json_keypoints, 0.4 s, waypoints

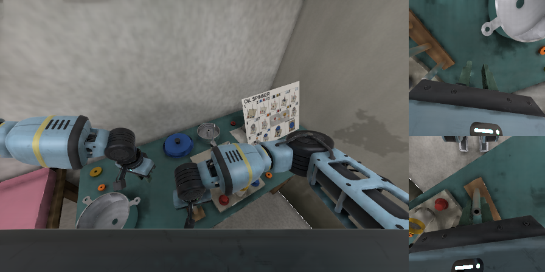R 294 36 96, 0 -1 -100, -22 98 -1, 17. L 384 230 132, 0 0 -100, 28 96 0, 24. Base. Camera 146 0 633, 67 0 -74, 0 -100 0
{"right": {"points": [293.8, 37.0, 216.3, 297.8, 18.1, 96.4, 289.6, 53.9, 96.1]}, "left": {"points": [383.6, 230.2, 251.6, 390.0, 251.5, 131.6, 377.7, 209.4, 131.5]}, "base": [0.0, 0.0, 0.000]}

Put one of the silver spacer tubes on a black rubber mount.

{"right": {"points": [308.8, 17.6, 330.4, 310.9, 7.9, 210.4, 306.4, 27.4, 210.4]}, "left": {"points": [383.5, 230.0, 251.6, 390.0, 251.5, 131.7, 377.7, 209.4, 131.5]}, "base": [0.1, -0.2, 0.000]}
